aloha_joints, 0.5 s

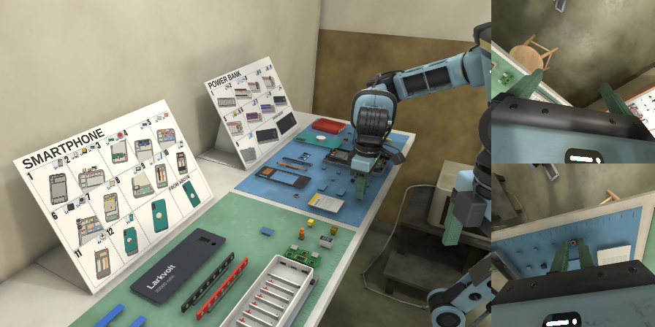R joints 81 32 -82 117 -116 94 -77, 379 -105 848, 0 -1 -100, 36 93 0, 19. L joints 124 93 -90 138 -80 100 -119, 290 389 1041, 0 0 -100, -25 97 0, 110. Torso joints 454. Base. Camera 530 855 1418, 15 -87 -46, -98 -17 0
[2.166, 1.625, -1.567, 2.414, -1.401, 1.739, -2.081, 1.00, 1.422, 0.562, -1.429, 2.040, -2.019, 1.643, -1.342, 0.17, 0.454, 0.000, 0.000, 0.000]

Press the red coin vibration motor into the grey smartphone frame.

[2.166, 1.625, -1.567, 2.414, -1.401, 1.739, -2.081, 1.00, 1.413, 0.571, -1.432, 2.036, -2.027, 1.625, -1.361, 0.17, 0.454, 0.000, 0.000, 0.000]
